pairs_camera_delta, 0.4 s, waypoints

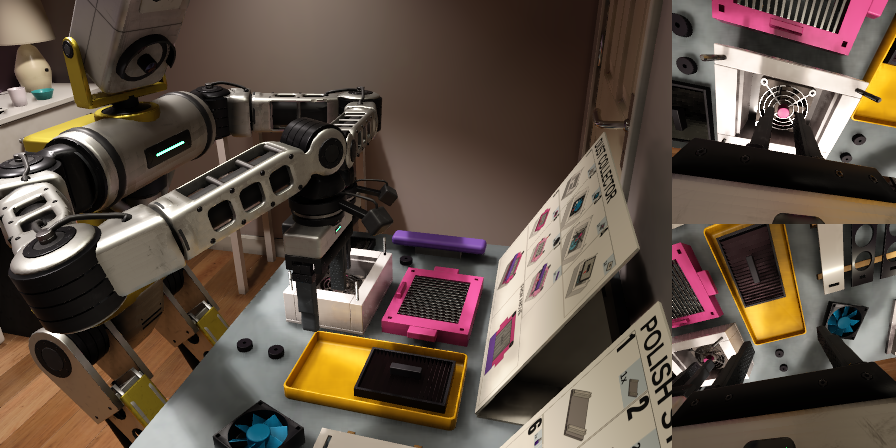R -14 100 747, 6 90 43, -35 42 -84, 88. L 8 73 975, 6 90 42, -35 42 -84, 27. Base. Camera 1351, -6 -90 -43

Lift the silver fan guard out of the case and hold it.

L: position x=+0 y=+9 z=+5 grip=+1 | base forward=+0 left=+0 turn_left=+0.0
